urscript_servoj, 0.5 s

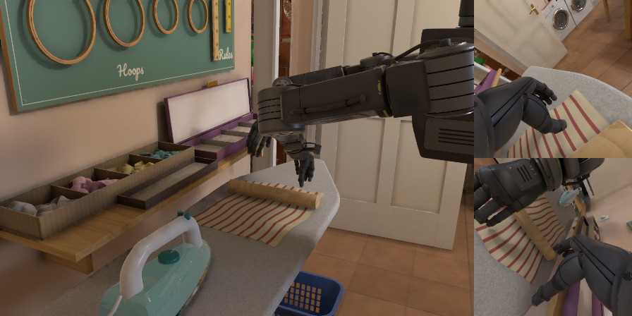R joints 78 45 -92 71 119 -56 -87, 597 -214 997, 26 -2 -97, -8 100 -4, 81, tips 13 -10 103, 18 89 104, 3 90 105, -11 90 102, -24 88 86. L joints 76 -3 -107 71 94 -35 -21, 440 -189 927, 0 0 -100, 0 100 0, 40, tips 13 -13 105, 18 -66 106, 4 -66 105, -10 -66 102, -23 -68 92. Torso joints 828. Base. Camera 37 911 1366, 48 -82 -30, -87 -50 0
servoj([1.3675, 0.7841, -1.6047, 1.2353, 2.0745, -0.9758, -1.5233]) # right
rq_move(0) # right
set_thumb([0.013, -0.010, 0.103]) # right
set_index([0.018, 0.089, 0.104]) # right
set_middle([0.003, 0.090, 0.105]) # right
set_ring([-0.011, 0.090, 0.102]) # right
set_little([-0.024, 0.088, 0.086]) # right
servoj([1.3228, -0.0437, -1.8636, 1.2471, 1.6457, -0.6061, -0.3662]) # left
rq_move(129) # left
set_thumb([0.013, -0.013, 0.105]) # left
set_index([0.018, -0.066, 0.106]) # left
set_middle([0.004, -0.066, 0.105]) # left
set_ring([-0.010, -0.066, 0.102]) # left
set_little([-0.023, -0.068, 0.092]) # left
set_torso([0.828])
set_base([0.000, 0.000, 0.0000])

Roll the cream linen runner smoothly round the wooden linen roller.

servoj([1.4446, 0.7369, -1.7292, 1.1356, 2.2453, -1.1232, -1.4072]) # right
set_middle([0.003, 0.089, 0.105]) # right
servoj([1.3207, -0.0440, -1.8637, 1.2450, 1.6460, -0.6055, -0.3684]) # left
set_ring([-0.010, -0.067, 0.102]) # left
set_little([-0.023, -0.069, 0.092]) # left
set_torso([0.829])
